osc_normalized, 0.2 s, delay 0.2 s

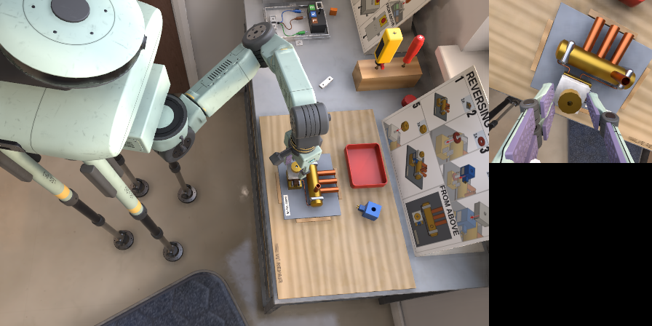R 580 -15 108, 3 2 -100, 62 -78 0, 42. Base. Camera 510 -438 1053, -7 39 -92, 98 17 0

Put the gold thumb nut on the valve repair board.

[0.000, 0.000, 0.000, 0.000, -0.001, -0.180, 0.29, 0.000, 0.000, 0.000]
